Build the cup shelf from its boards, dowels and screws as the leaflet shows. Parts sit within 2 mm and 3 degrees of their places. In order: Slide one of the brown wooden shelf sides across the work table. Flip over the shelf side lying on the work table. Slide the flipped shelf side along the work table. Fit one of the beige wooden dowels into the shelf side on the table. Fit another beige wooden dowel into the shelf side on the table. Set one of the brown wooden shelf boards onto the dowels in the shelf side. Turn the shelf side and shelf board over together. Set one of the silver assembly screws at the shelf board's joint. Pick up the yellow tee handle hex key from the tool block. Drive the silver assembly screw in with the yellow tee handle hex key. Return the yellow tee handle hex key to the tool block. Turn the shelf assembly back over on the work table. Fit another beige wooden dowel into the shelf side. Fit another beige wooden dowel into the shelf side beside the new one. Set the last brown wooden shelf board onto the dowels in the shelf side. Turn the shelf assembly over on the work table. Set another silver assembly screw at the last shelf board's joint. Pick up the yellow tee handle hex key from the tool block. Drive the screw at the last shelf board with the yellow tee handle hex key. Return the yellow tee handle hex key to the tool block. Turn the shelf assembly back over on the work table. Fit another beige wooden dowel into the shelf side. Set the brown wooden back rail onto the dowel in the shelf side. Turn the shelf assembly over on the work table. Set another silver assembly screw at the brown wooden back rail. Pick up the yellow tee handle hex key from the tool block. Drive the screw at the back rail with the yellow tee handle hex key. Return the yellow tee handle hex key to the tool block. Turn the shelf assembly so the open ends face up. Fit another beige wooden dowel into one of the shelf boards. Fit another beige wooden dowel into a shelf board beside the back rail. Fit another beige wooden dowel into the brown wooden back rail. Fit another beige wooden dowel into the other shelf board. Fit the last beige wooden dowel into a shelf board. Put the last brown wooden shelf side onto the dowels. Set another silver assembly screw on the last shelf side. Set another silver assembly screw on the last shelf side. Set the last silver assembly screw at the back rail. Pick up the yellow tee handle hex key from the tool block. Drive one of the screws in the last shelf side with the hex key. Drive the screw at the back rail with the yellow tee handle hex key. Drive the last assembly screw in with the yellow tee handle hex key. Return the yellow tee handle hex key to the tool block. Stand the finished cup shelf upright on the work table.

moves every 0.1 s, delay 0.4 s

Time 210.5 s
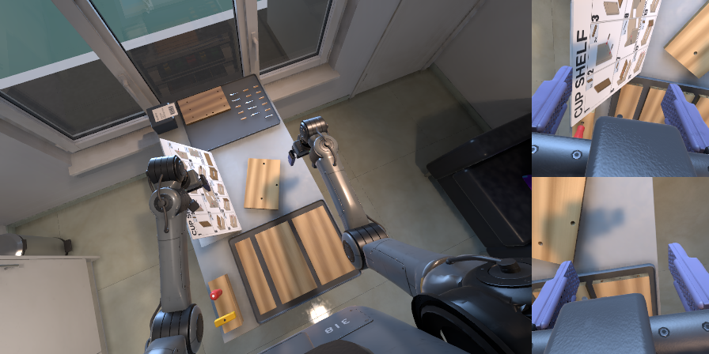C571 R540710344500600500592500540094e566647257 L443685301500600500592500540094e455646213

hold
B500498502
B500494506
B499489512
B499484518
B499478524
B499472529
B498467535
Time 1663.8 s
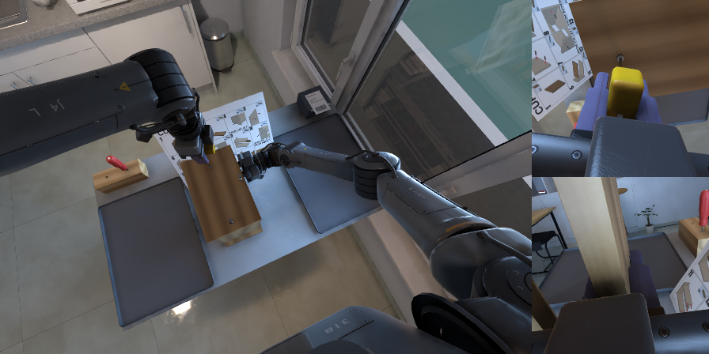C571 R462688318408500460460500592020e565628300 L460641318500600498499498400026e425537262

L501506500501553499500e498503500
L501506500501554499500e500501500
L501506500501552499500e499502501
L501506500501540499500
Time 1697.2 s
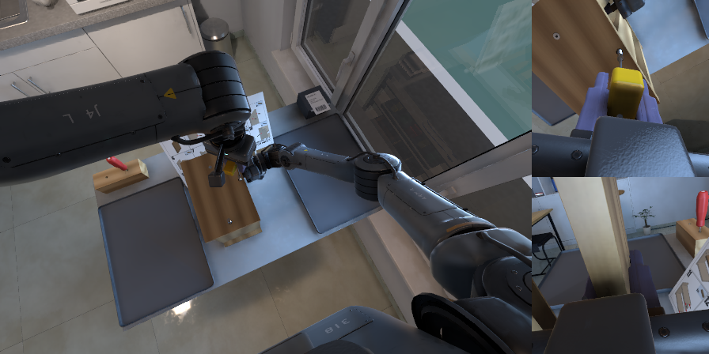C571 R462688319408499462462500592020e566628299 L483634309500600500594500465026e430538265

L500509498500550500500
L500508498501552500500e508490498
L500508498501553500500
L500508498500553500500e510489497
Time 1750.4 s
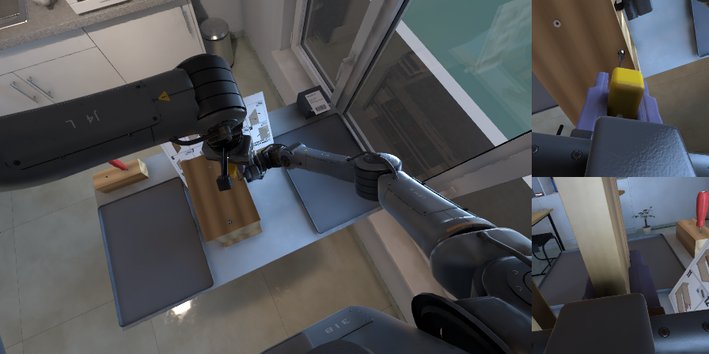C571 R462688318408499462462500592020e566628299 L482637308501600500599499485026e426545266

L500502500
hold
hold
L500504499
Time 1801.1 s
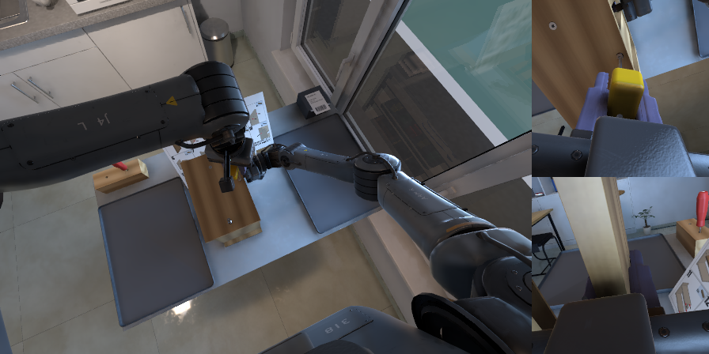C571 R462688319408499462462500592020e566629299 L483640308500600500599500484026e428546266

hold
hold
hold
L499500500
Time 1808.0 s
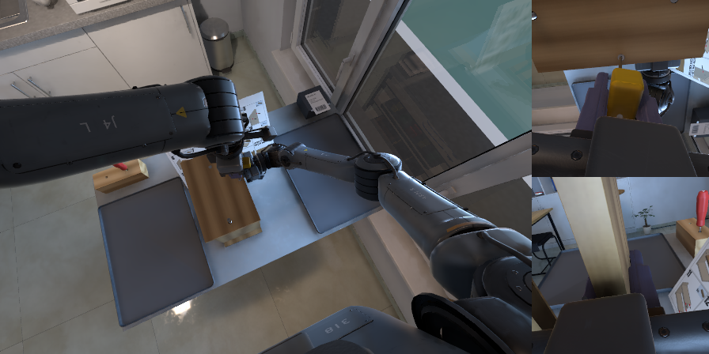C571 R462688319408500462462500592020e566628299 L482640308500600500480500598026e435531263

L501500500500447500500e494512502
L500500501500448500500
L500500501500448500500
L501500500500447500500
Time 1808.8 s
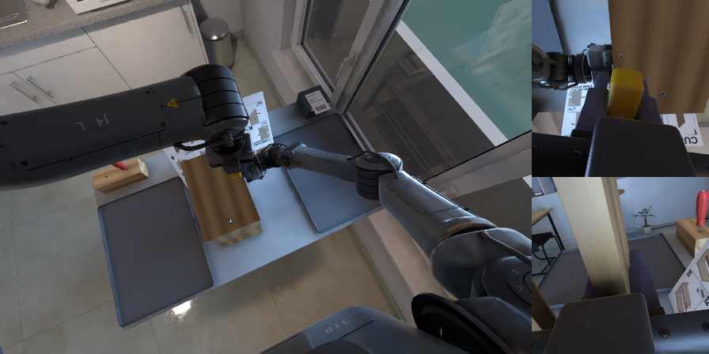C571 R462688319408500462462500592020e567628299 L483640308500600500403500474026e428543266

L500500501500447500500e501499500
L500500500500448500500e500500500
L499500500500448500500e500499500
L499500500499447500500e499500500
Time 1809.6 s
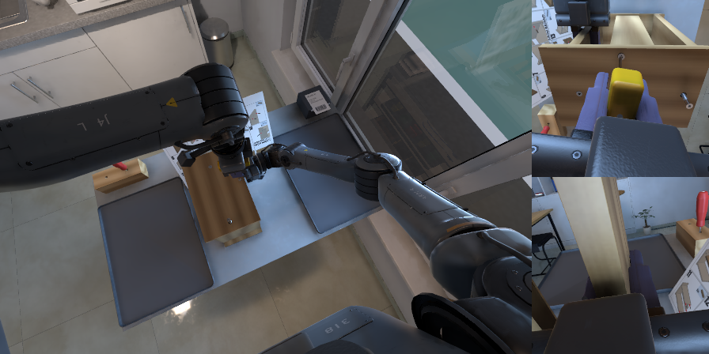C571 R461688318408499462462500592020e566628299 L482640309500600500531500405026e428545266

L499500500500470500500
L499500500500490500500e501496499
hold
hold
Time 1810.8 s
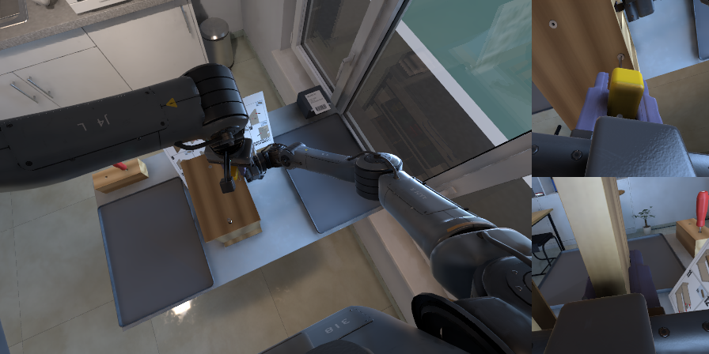C571 R461688318408500462462500592020e567628299 L482640308500600500599500487026e428545266

L500502500
hold
hold
L500504499
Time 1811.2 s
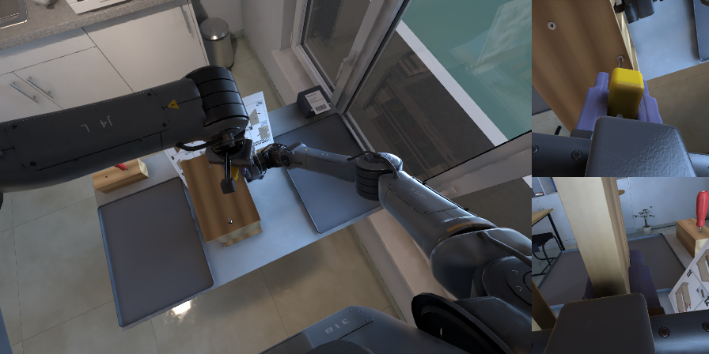C571 R462688319408499462462500592020e567628299 L483641308500600500599500487026e428546266

L500506499500501500500
L500506499500507500500
L500506499500513500500
L500506499500516500500
L500506499500516500500
L500506499500513500500
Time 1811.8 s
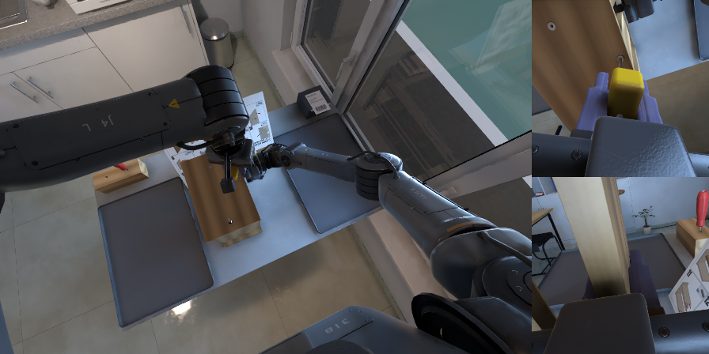C571 R462688318408500462462500592020e567628299 L483641309500600500599500485026e428546266

hold
hold
L500506498501512500500
L500506498501519500500e503495500
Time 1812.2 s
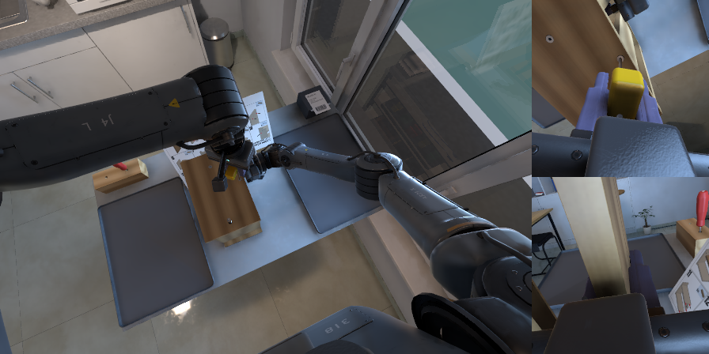C571 R462688319408500462462500592020e567628299 L483641309501600499595499468026e428545266

L500506499500521501500
L500506499500521501500
L500506499501522500500
L500506499501522500500
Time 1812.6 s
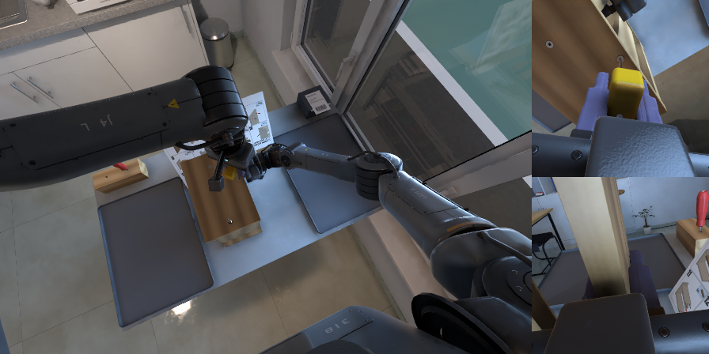C571 R462688318408500462462500592020e567628299 L482641309501600500591499459026e428545266

L500506499500521500500
L500506499500521500500
L500506499501522500500
L500507499501522500500e505495500
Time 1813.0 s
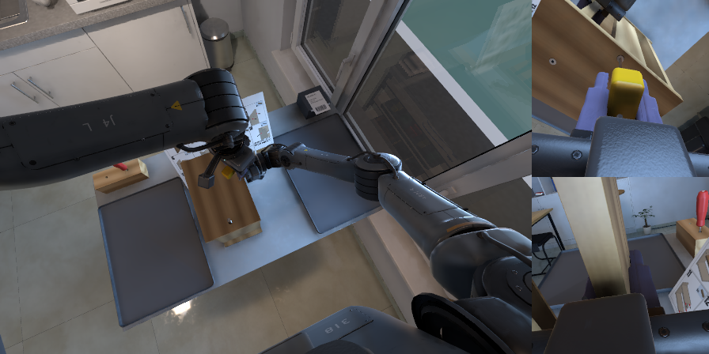C571 R462688319408500462462500592020e566628299 L483642309501600500578499437026e430543266

L500507499501521501500
L501507499501521501500
L500507499501522500500
L500507499501522500500
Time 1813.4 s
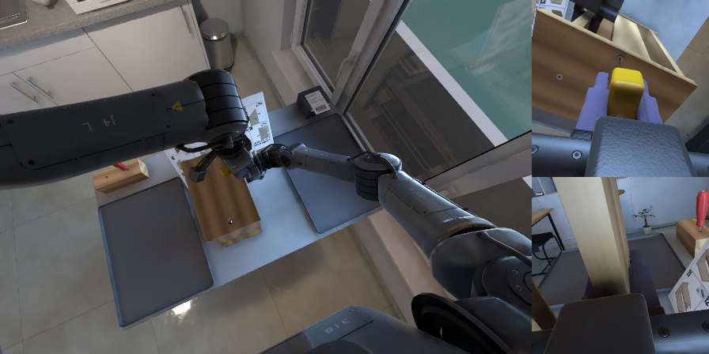C571 R462688319408500462462500592020e566628299 L483642309501600499559499419026e430541266

L500506499501522500500
L500506499501522500500
L500506499501521500500
L500506499500521500500
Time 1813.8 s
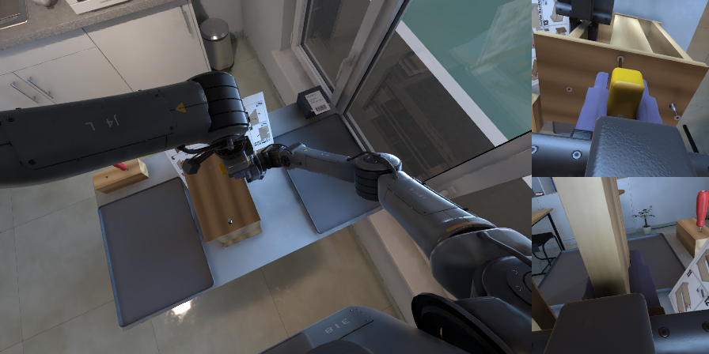C571 R462688319408500462462500592020e566628299 L483642309501600499536499407026e432539265

L500507499500522500500e507495500
L501507499501522500500
L501507499501521500500
L501506499501521500500
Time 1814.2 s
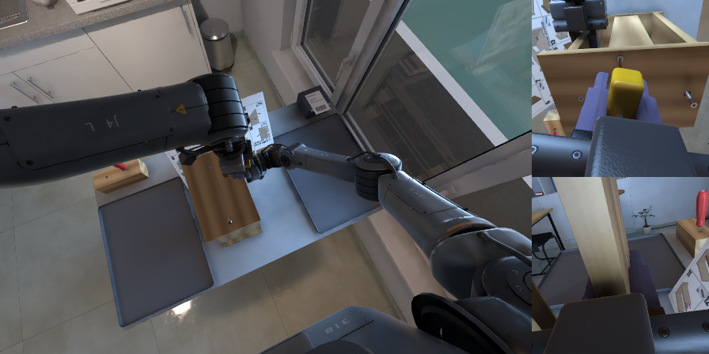C571 R462688319408500462462500592020e566628299 L483642308501600499511499401026e433537265

L501506499501522500500
L501506499501522500500
L500506499501522500500
L500506500501522500500
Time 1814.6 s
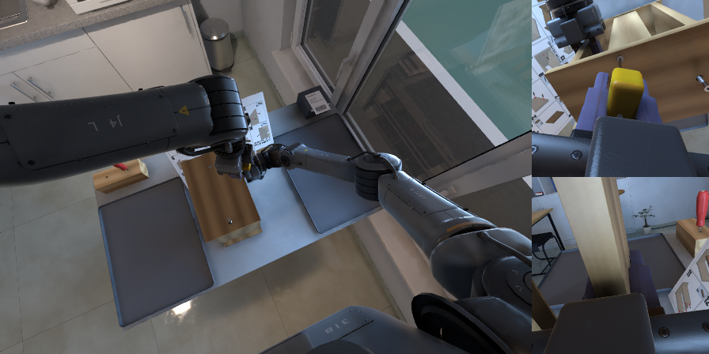C571 R462688319408500462462500592020e566628299 L483642308500600499486499401026e435534265

L500506500500521500500
L500506499501521500500e506496499
L500506499501522500500
L501506499501522500500
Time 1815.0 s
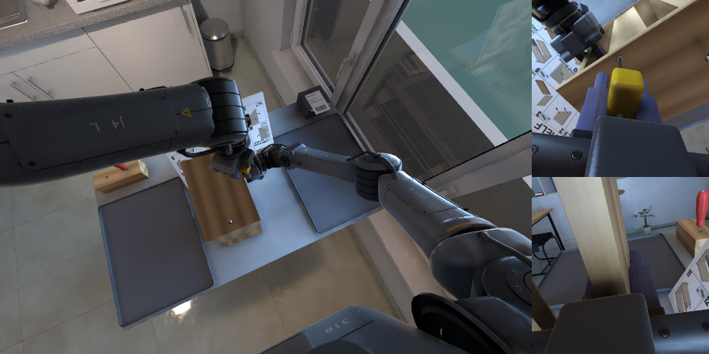C571 R462688319408500462462500592020e566628299 L483642308500600499460499408026e436532264

L501506499501522500500
L501506499501522500500
L501506499501521499500
L501506499501521499500
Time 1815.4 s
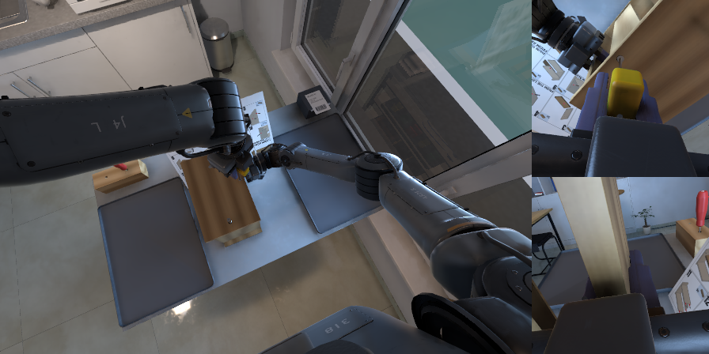C571 R462688319408500462462500592020e567628299 L483642308500600499438499421026e438530263

L501506499500522500500
L501506499500522500500
L501506499501522499500e499503502
L501507499501522499500
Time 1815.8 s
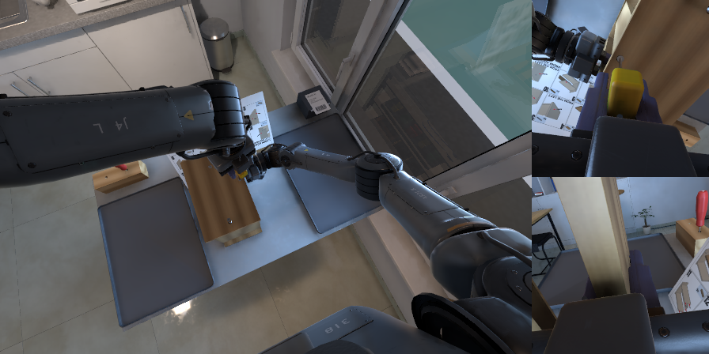C571 R462688319407500462462500593020e567628299 L483642308500600499420500440026e440528263

R500500500500500500500 L500500500500498500500e501499500
hold
hold
hold
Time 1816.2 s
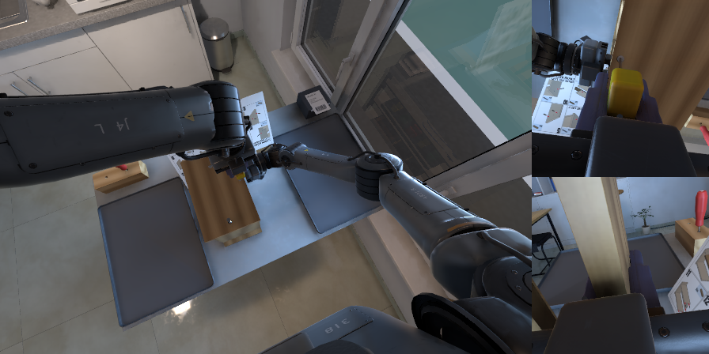C571 R462688319407500462462500593020e567628299 L483642308500600499408500461026e440528263

hold
L500498500
L500495500
L500493499500497500500
L499492497500494500500
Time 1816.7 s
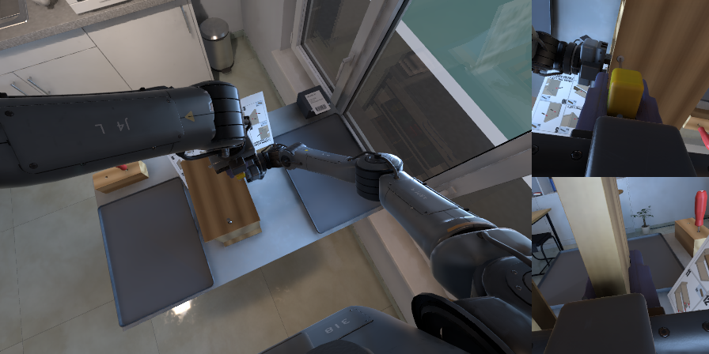C571 R462688319407500463463500593020e567628299 L483642308500600499410499457026e441528263

L498493496500490500500
L498495495500486500500
L499496494500484500500
L499495493500483500500
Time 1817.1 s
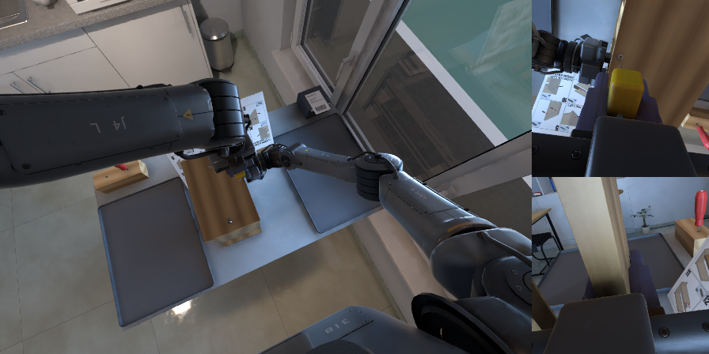C571 R462688319407500463463500593020e567628299 L483640308500600499411499455026e440527262

L500494493500483500500
L499495494500483500500
L499495494500483500500
L498494493500483501500e496498496
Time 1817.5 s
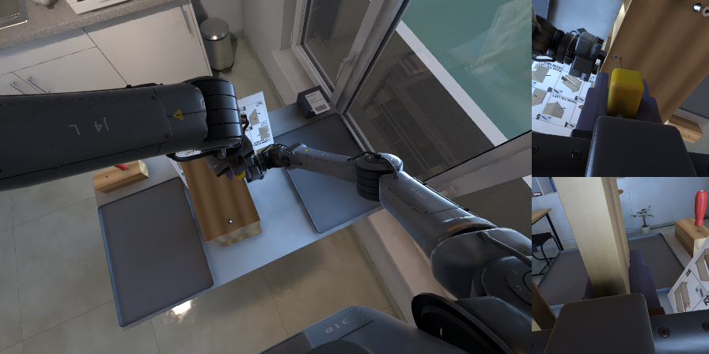C571 R462688319407500463463500593020e567628299 L482638306500600499421500438026e437526261

L499494493500483500500
L499495493500483500500
L499496492499483500500
L499497491499484500500
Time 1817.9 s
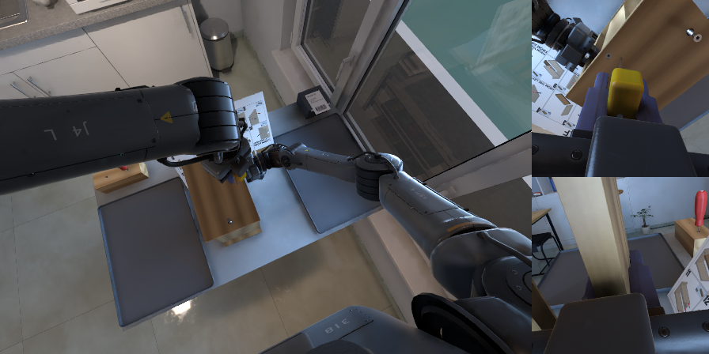C571 R462688319407500463463500593020e567628299 L482635303500600500441500420026e433526260

L498497490500484500500e493498497
L498496490500483500500
L498496490500483500500
L498496490500483500500
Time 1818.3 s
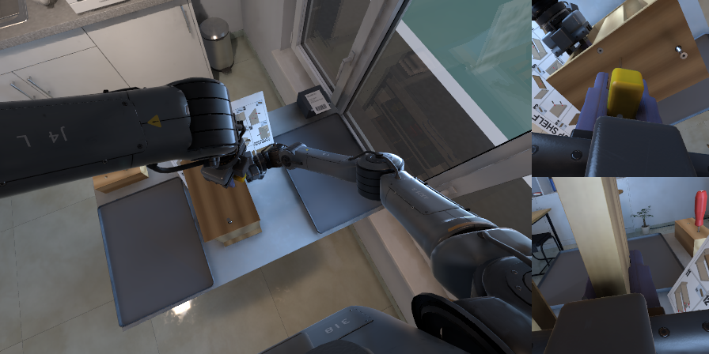C571 R462688319407500463463500593020e567628299 L481632299500600499464499407026e430526258

L498496489500483500500
L498496489500482500500
L498496490500482500500
L498497490500483500500e495499496
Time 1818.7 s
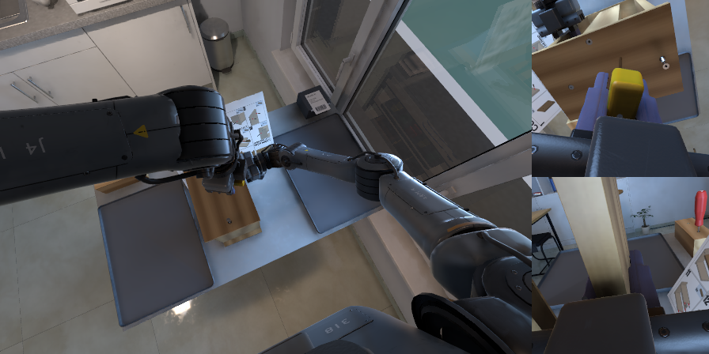C571 R462688319407500463463500593020e567628299 L480631295500600499489500401026e426526257

L498498490499483500500
L498498490499483500500
L498499492500484500500
L498500493500484500500
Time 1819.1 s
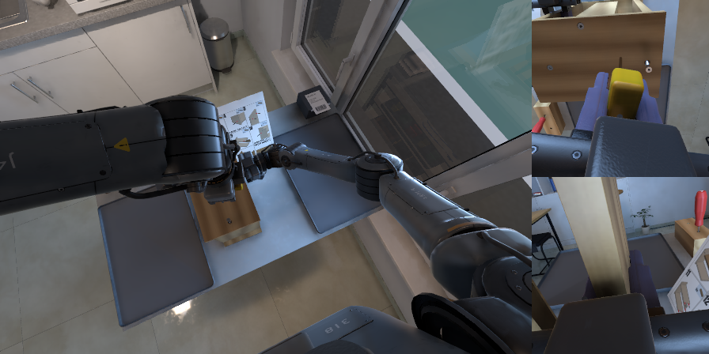C571 R462688319407500463463500593020e567628299 L479629290500600500517500401026e422526255

L499501493500484500500
L499501492500483500500
L498501493500483500500e497501498
L498501493500483500500
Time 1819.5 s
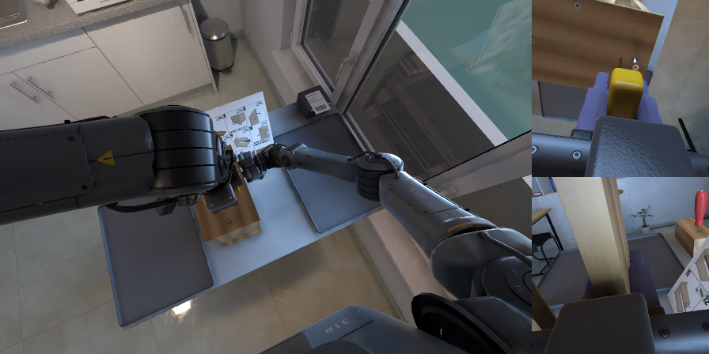C571 R462688319407500463463500593020e567628299 L478629286500600500542500409026e419527254

L498501493500483500500
L498501493500483500500
L499501492500483500500
L500501493500485500500
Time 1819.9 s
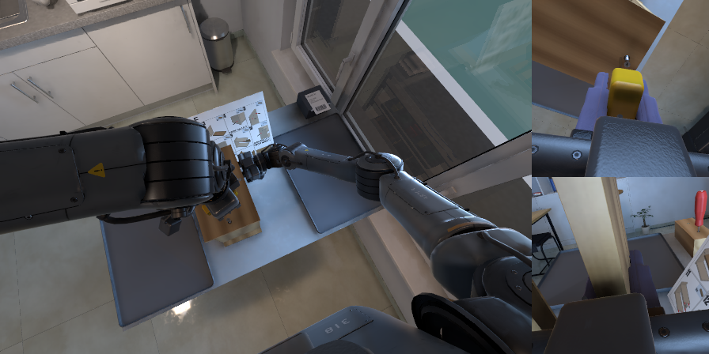C571 R462688319407500463463500593020e567628299 L478629283500600500564500423026e417528253

L499502496500489500500
L499503498499493500500
L500503499499495500500
L500503500500496500500
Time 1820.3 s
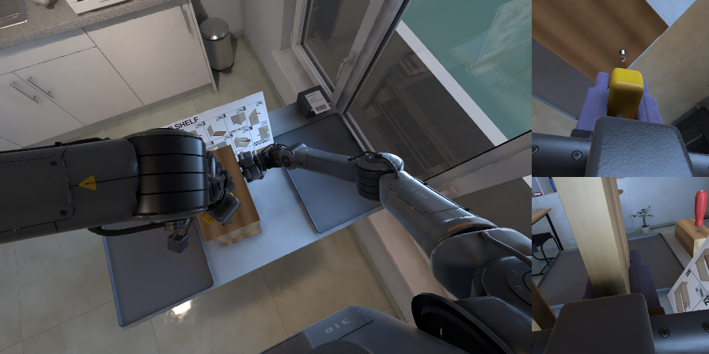C571 R462688319407500463463500593020e567628299 L477630279500600500582500443026e415530253

L500503500500497500500
L500503500500498500500
hold
hold
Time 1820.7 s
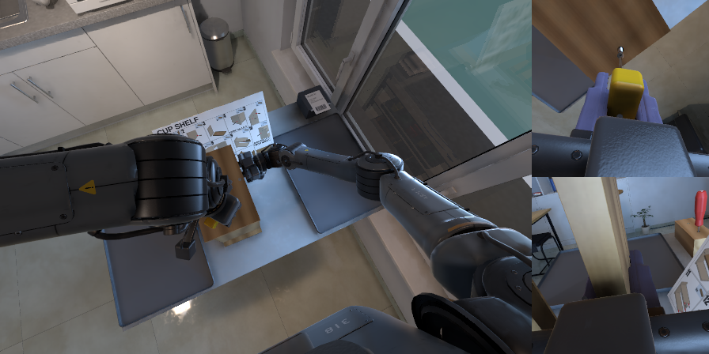C571 R462688319407500463463500593020e567628299 L477631278501600499589499454026e414531253

hold
L500500500500493500500e502498500
L500501500500486500500
L500501500500485500500
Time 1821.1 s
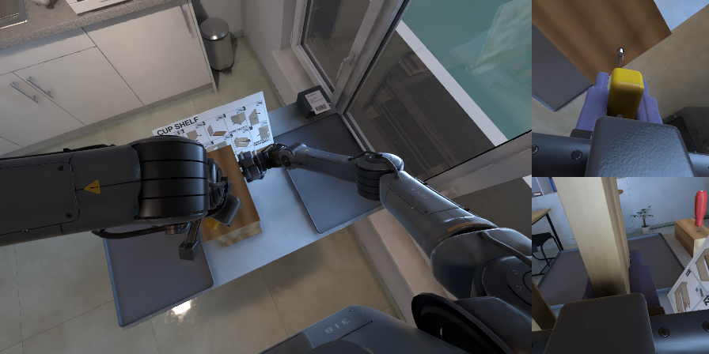C571 R462688319407500463463500593020e567628299 L477632278501600500590499457026e414532254

L499501500500486500500
L499500500500491500500
hold
hold
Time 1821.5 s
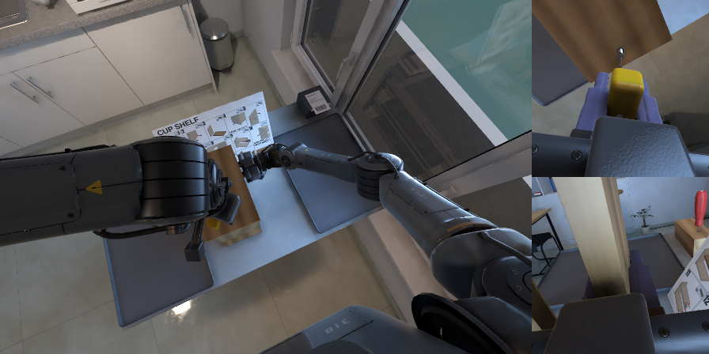C571 R462688319407500463463500593020e567628299 L477632278500600500595499470026e414532254

hold
L501500499500499500500
L500501499
L500503500
L500503501
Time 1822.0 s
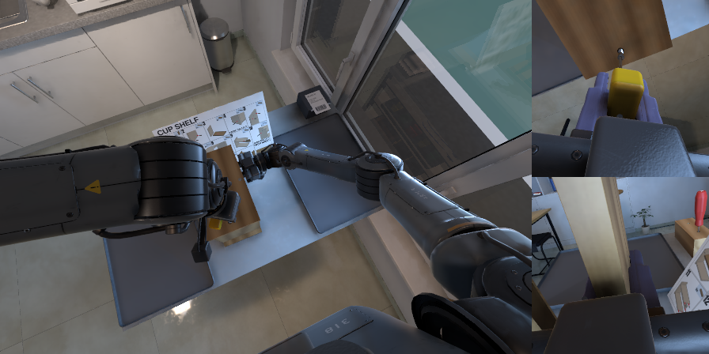C571 R462688319407500463463500593020e567628299 L477632278501600500598499480026e413533254

L500503501
L500503500
L500503500
hold
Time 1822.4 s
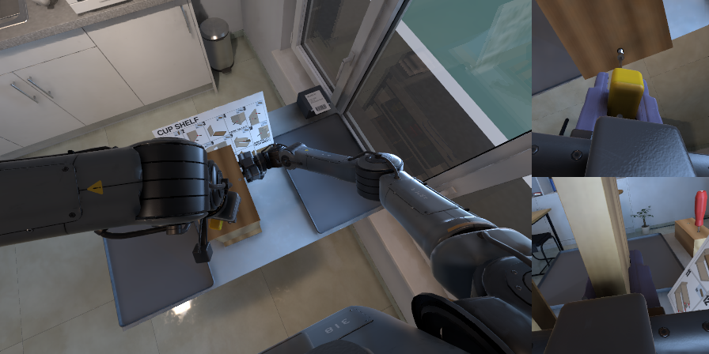C571 R462688319407500463463500593020e567628299 L477633278500600500598499481026e413534254

hold
hold
hold
hold
hold
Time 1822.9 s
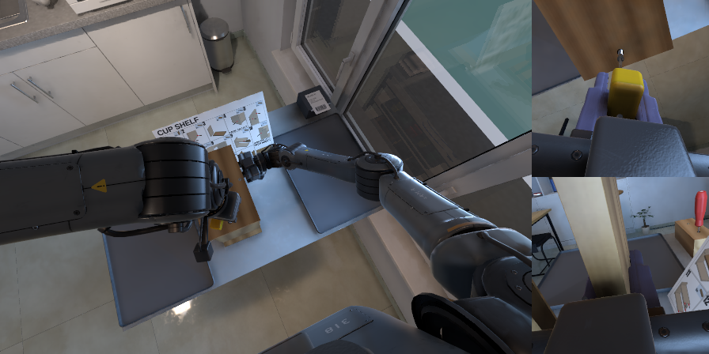C571 R462688319407499463463500593020e567628299 L477634278501600499598499481026e414534255

L500505499
L500507499501504501500
L500507499501522500500e504498502
L500507499500542500500
L500507499500551500500
L500507499500552500500e505495499
L500507499500553500500
L500507498500553500500e505494499
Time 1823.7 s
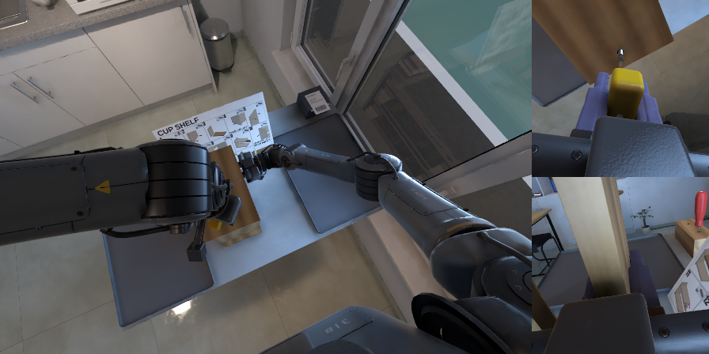C571 R462688319407499463463500593020e567629299 L477635278500600500591500459026e414534255

L500507498500553499500
L500507499500553499500e506494500
L500507499501553500500
L500507498501553500500
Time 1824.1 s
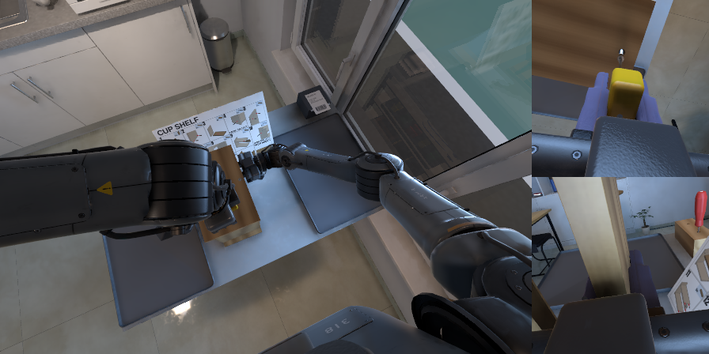C571 R462688319407499463463500593020e567628299 L477634278500600499535499406026e417530254

L500507498500554500500e507494500
L500507499500554500500
L500507499500553499500e507494499
L499507499500553499500
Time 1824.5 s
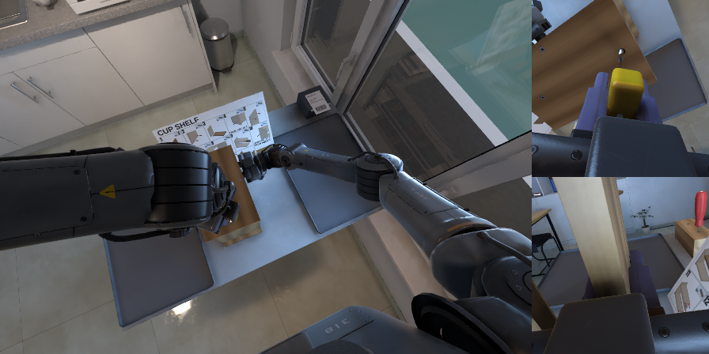C571 R462688319407499463463500593020e567628299 L477634278500600499457499410026e419526253

L499507499501553499500
L500507499501553499500e508494500
L500507499501554500500
L500507499500554500500
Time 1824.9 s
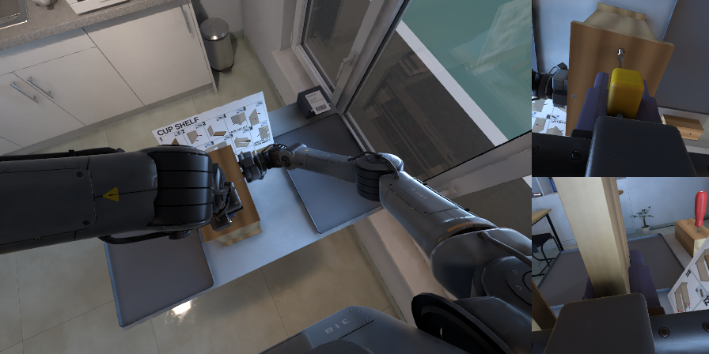C571 R462688319407499463463500593020e567628299 L477634278499600499405499468026e422522252

L500507499500553499500e509495500
L500507499500553499500
L500507499501553499500
L499507500500553499500e510495499
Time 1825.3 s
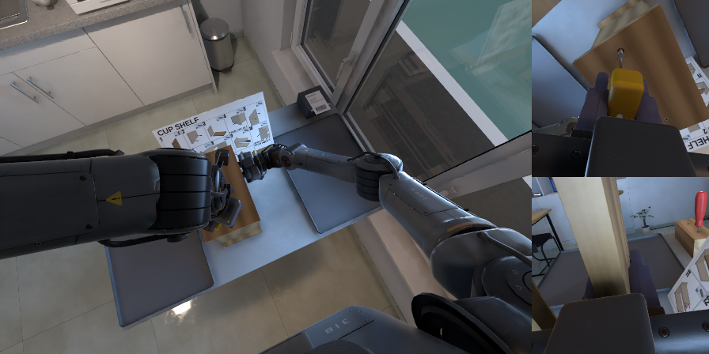C571 R462688319407499463463500593020e567628299 L477635277499600499411499546026e425518250

L500507500500554499500
L500507500500554500500
L500507500501553500500e512495500
L500507500500553499500
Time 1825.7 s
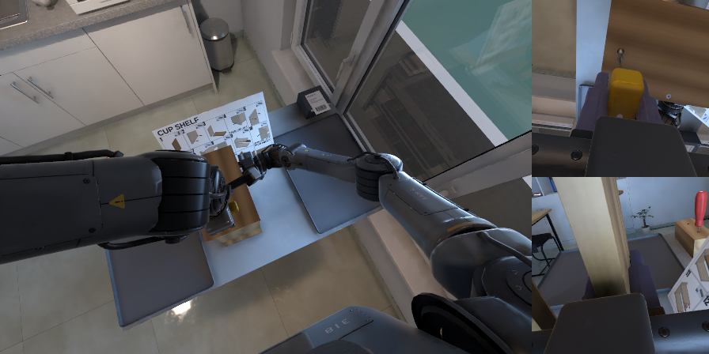C571 R462688319407499463463500593020e567629299 L477635277499600500471500596026e429514249

L500507500500553499500
L500507500501550500500e513496501
L500507500501532500500
hold
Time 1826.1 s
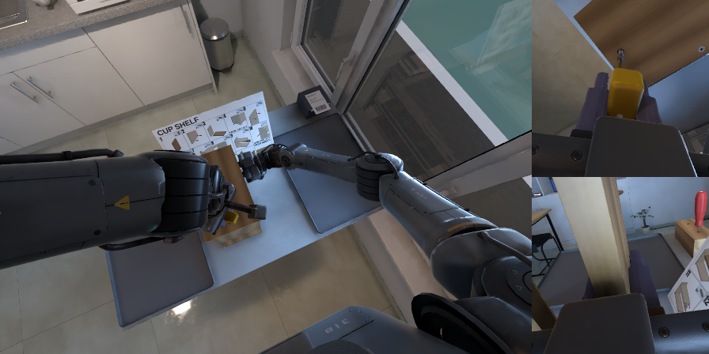C571 R462688319407499463463500593020e567628299 L477635277500600500549500587026e433510247

hold
hold
L500503500501500500500
L500499500501499500500
